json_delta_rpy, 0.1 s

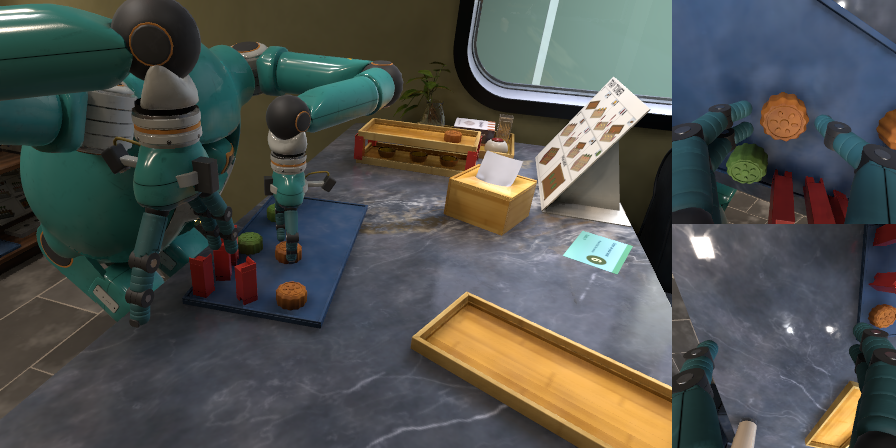R 382 -419 187, 0 0 -100, 0 100 0, 126, tips 0 -75 146, 12 74 147, -12 74 147. L 351 -85 39, 0 0 -100, 50 -86 0, 60, tips 0 39 146, 12 -38 147, -12 -38 147. Base. Camera 668 -775 472, -28 84 -46, 94 33 4

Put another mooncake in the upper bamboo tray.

{"left": {"position": {"x": -0.6, "y": -0.2, "z": -4.2}}}
